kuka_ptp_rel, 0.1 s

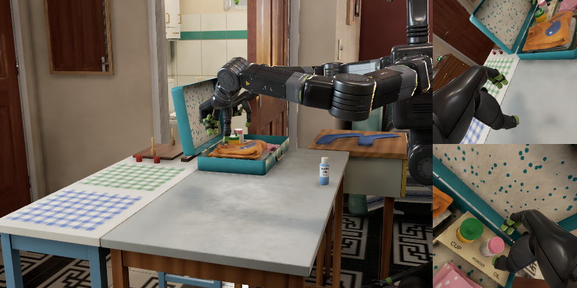R joints 85 32 -79 74 59 -62 37, 663 -167 114, 0 0 -100, 99 15 0, 56, tips 15 11 124, 24 82 125, 6 83 126, -10 40 66, -21 39 59. L joints 82 67 -68 81 107 -63 -35, 553 376 182, 8 -8 -99, -72 68 -11, 67, tips 15 -6 124, 23 -88 126, 6 -88 125, -10 -40 66, -21 -39 59. Torso joints 248. Base. Camera 93 1668 460, 33 -92 -22, -94 -34 -2

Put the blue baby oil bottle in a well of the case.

R: PTP_REL {A1 0.29, A2 0.48, A3 0.28, A4 1.02, A5 0.64, A6 -0.39, A7 -0.77}
R: GRIP(56.5)
L: GRIP(66.7)
